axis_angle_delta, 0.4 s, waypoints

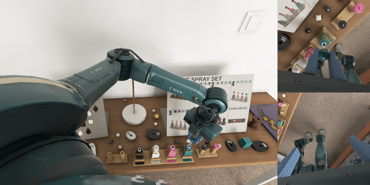R 373 -242 413, 0 0 -100, 0 -100 0, 110. L 433 76 145, -1 1 -100, -25 -97 -1, 21. Base. Head 42 42. Camera 92 56 624, 55 50 -67, 67 -74 0

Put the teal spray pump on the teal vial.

right position: 0.0 0.0 0.0
left position: -0.1 0.0 -1.3; rotation: -0.12 -0.68 0.72 0.4; gripper: 0.0
base: 0.0 0.0 0.0
head: -0.1 0.0
